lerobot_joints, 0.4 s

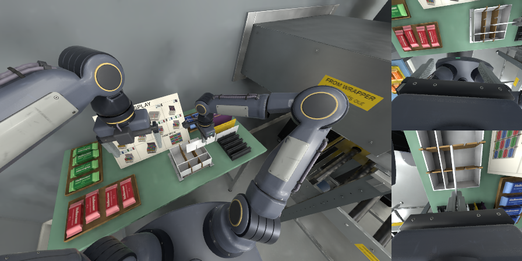R joints 25 28 49 105 -42 71 -59, 425 -169 1004, 0 0 -100, 98 19 0, 2. L joints -37 5 8 93 -15 97 45, 300 81 1211, 0 0 -100, 0 -100 0, 110. Torso joints 522. Base. Camera 47 -22 1533, 64 -18 -75, -27 -96 0
{"right_j1.pos": 24.6, "right_j2.pos": 28.0, "right_j3.pos": 48.9, "right_j4.pos": 105.1, "right_j5.pos": -42.1, "right_j6.pos": 70.5, "right_j7.pos": -59.1, "right_grip.pos": 2, "left_j1.pos": -37.4, "left_j2.pos": 4.6, "left_j3.pos": 8.0, "left_j4.pos": 92.5, "left_j5.pos": -14.7, "left_j6.pos": 97.4, "left_j7.pos": 45.4, "left_grip.pos": 100, "t1.pos": 522.2, "forward.pos": 0.0, "left.pos": 0.0, "turn_left.pos": 0.0}

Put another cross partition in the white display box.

{"right_j1.pos": 15.6, "right_j2.pos": 31.9, "right_j3.pos": 49.3, "right_j4.pos": 106.2, "right_j5.pos": -43.6, "right_j6.pos": 70.7, "right_j7.pos": -47.8, "right_grip.pos": 0, "left_j1.pos": -37.4, "left_j2.pos": 4.5, "left_j3.pos": 8.0, "left_j4.pos": 92.5, "left_j5.pos": -14.7, "left_j6.pos": 97.4, "left_j7.pos": 45.4, "left_grip.pos": 100, "t1.pos": 522.0, "forward.pos": -0.1, "left.pos": 0.1, "turn_left.pos": 0.0}
